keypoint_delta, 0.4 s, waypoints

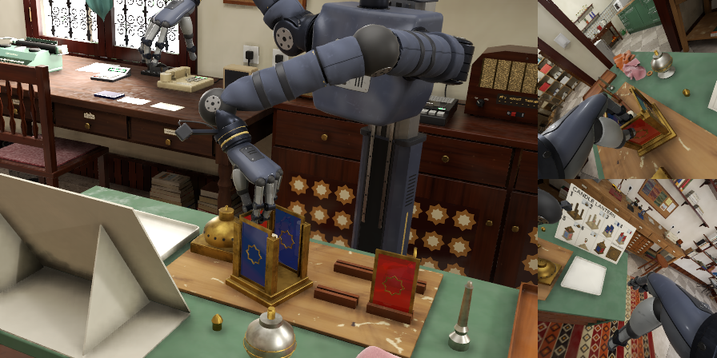R -209 278 1436, 0 100 0, -69 0 -72, 96, tips 15 -12 123, 21 106 124, 4 106 125, -13 107 122, -28 104 102. L -4 496 1055, 8 99 -7, -71 11 69, 0, tips 15 -39 124, 24 -52 126, 8 -52 125, -11 -43 56, -22 -42 51. Base. Camera 1433, 2 37 93, 100 -4 0

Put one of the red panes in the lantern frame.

R500500500499500500499500500 L500484500496501504503500496t500503500i500497500m501497500r500500500l500500500
